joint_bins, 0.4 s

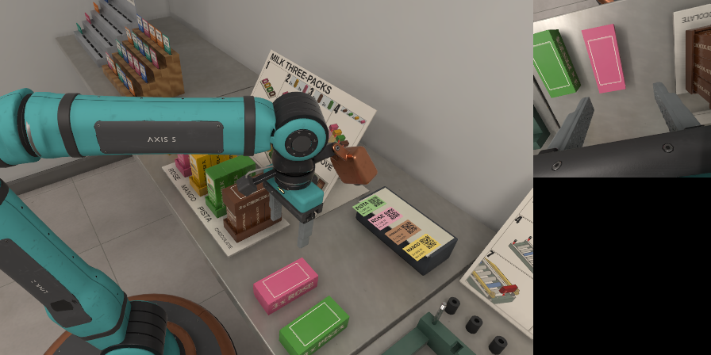R joints 28 -23 116 0 87 -30, 382 -166 160, -1 1 -100, -5 100 1, 72. Base. Camera 80 -555 694, 42 64 -64, 84 -54 0

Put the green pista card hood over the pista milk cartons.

166 137 134 130 112 88 168 128 128 128
